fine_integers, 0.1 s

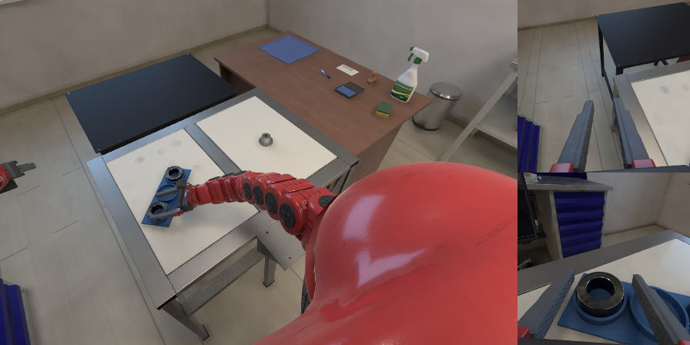R 724 -61 53, 55 76 -34, 81 -58 0, 80. L 888 177 273, 76 -16 -62, -18 -98 3, 27. Camera 146 -47 796, 50 -40 -77, -62 -78 0
72426,-6138,5300,-19734,-10143,-13811,8000,88788,17716,27323,27296,-2185,13060,2699

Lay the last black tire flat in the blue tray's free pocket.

71989,-9872,8595,-20251,-10169,-13497,8000,88771,17728,27338,27301,-2185,13064,2699
